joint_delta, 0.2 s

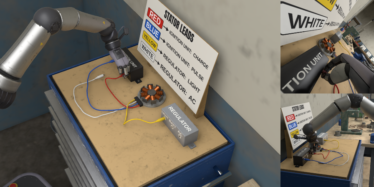R joints 130 2 2 78 -42 -68 128, 547 -260 39, 5 0 -100, -26 -96 -1, 5, tips 9 30 103, 14 47 104, 4 48 105, -9 36 47. Torso joints 813. Base. Camera -227 -1091 1067, 51 49 -71, 69 -72 0

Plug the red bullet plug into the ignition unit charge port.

R491501501483500497494495t502529485i502484492m500487493r500500500 B500500500
